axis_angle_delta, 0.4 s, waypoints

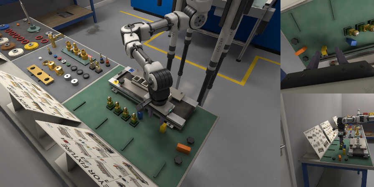R 756 126 124, 0 0 -100, -8 -100 0, 48. Base. Camera 1120 324 715, -54 -42 -73, -61 79 0

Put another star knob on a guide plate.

position: 3.2 8.9 -0.7; rotation: 0.01 -0.01 1.00 25.2
base: 0.0 0.0 0.0
